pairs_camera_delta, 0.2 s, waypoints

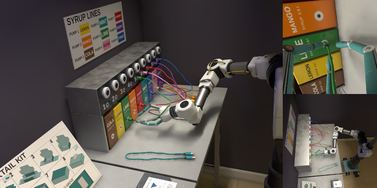R -8 141 1501, -82 23 53, 5 94 -33, 36, tips 0 -24 200, 21 12 199, -21 12 199. Base. Camera 1681, -10 -91 -41

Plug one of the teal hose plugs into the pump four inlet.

position x=+38 y=-7 z=-17 rotation rx=-21.5 ry=+5.9 rz=+14.6 grip=+1 thumb thumb_x=+0 thumb_y=-1 thumb_z=+0 index index_x=+1 index_y=+0 index_z=+0 middle middle_x=+0 middle_y=+0 middle_z=+0 | base forward=+0 left=+0 turn_left=+0.0
